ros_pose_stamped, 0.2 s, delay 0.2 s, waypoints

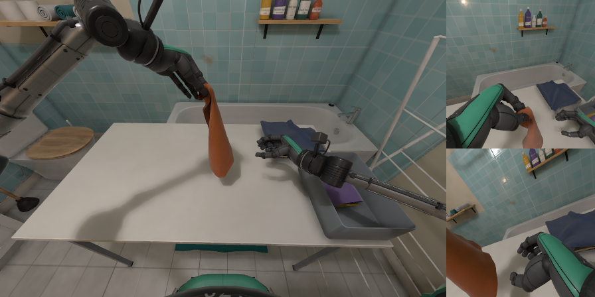R 489 -129 198, 25 87 -43, 96 -26 2, 41, tips 15 19 124, 21 75 125, 4 75 125, -12 76 122, -27 77 110. L 501 49 398, -1 -57 -82, -100 1 1, 0, tips 15 -40 125, 22 -53 127, 8 -52 125, -12 -47 122, -28 -49 110. Base. Head 0 41. Camera 110 0 573, 71 0 -70, 0 -100 0
right_pose: {position: {x: 0.4892, y: -0.1294, z: 0.1977}, orientation: {x: -0.669, y: -0.519, z: -0.429, w: 0.316}}
right_gripper: {position: 0.0413}
right_thumb: {thumb_x: 0.0151, thumb_y: 0.0188, thumb_z: 0.1241}
right_index: {index_x: 0.0207, index_y: 0.0754, index_z: 0.1253}
right_middle: {middle_x: 0.0042, middle_y: 0.0747, middle_z: 0.1251}
right_ring: {ring_x: -0.0123, ring_y: 0.0760, ring_z: 0.1217}
right_little: {little_x: -0.0273, little_y: 0.0775, little_z: 0.1095}
left_pose: {position: {x: 0.5015, y: 0.0493, z: 0.3982}, orientation: {x: 0.673, y: -0.677, z: 0.207, w: 0.216}}
left_gripper: {position: 0.0000}
left_thumb: {thumb_x: 0.0154, thumb_y: -0.0401, thumb_z: 0.1247}
left_index: {index_x: 0.0217, index_y: -0.0532, index_z: 0.1265}
left_middle: {middle_x: 0.0084, middle_y: -0.0516, middle_z: 0.1252}
left_ring: {ring_x: -0.0123, ring_y: -0.0474, ring_z: 0.1220}
left_little: {little_x: -0.0279, little_y: -0.0486, little_z: 0.1095}
base: {forward: 0.0000, left: 0.0000, turn_left: 0.000}
head: {pan: -0.001, tilt: 0.721}

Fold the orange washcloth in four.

right_pose: {position: {x: 0.4893, y: -0.1293, z: 0.1979}, orientation: {x: -0.669, y: -0.519, z: -0.429, w: 0.315}}
right_gripper: {position: 0.0415}
right_thumb: {thumb_x: 0.0154, thumb_y: 0.0183, thumb_z: 0.1240}
right_index: {index_x: 0.0207, index_y: 0.0746, index_z: 0.1253}
right_middle: {middle_x: 0.0042, middle_y: 0.0748, middle_z: 0.1251}
right_ring: {ring_x: -0.0123, ring_y: 0.0761, ring_z: 0.1217}
right_little: {little_x: -0.0272, little_y: 0.0779, little_z: 0.1096}
left_pose: {position: {x: 0.5009, y: 0.0495, z: 0.3984}, orientation: {x: 0.670, y: -0.680, z: 0.207, w: 0.217}}
left_thumb: {thumb_x: 0.0215, thumb_y: -0.0845, thumb_z: 0.0976}
left_index: {index_x: 0.0181, index_y: -0.0246, index_z: 0.1120}
left_middle: {middle_x: 0.0048, middle_y: -0.0387, middle_z: 0.1180}
left_ring: {ring_x: -0.0123, ring_y: -0.0473, ring_z: 0.1220}
left_little: {little_x: -0.0278, little_y: -0.0486, little_z: 0.1095}
base: {forward: 0.0001, left: -0.0002, turn_left: 0.000}
